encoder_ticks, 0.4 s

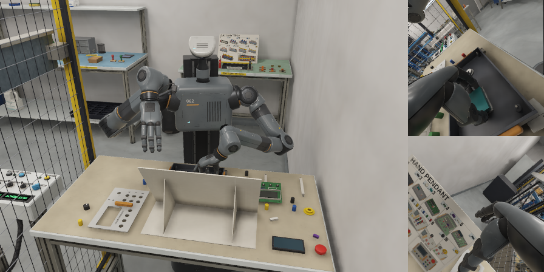R joints 61 55 -18 115 61 -110 49, 570 -206 333, 0 0 -100, 100 0 0, 96, tips 17 -13 122, 29 106 124, 6 107 125, -18 107 121. L joints 27 38 -41 133 73 -83 -29, 360 -7 25, 0 0 -100, 25 97 0, 49, tips 17 -12 124, 26 -78 125, 6 -78 125, -14 -43 56. Torso joints 579. Camera 1590 -120 863, -89 7 -45, 8 100 0
2736,2677,1840,3357,2738,794,2605,96,17,-13,122,29,106,124,6,107,125,-18,107,121,2360,2483,1581,3565,2874,1099,1720,49,17,-12,124,26,-78,125,6,-78,125,-14,-43,56,579

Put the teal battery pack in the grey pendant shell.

2737,2677,1840,3357,2739,794,2605,96,17,-13,122,29,106,124,6,107,125,-18,107,121,2361,2483,1579,3564,2873,1098,1721,55,17,-9,124,26,-81,125,6,-81,124,-14,-43,56,579
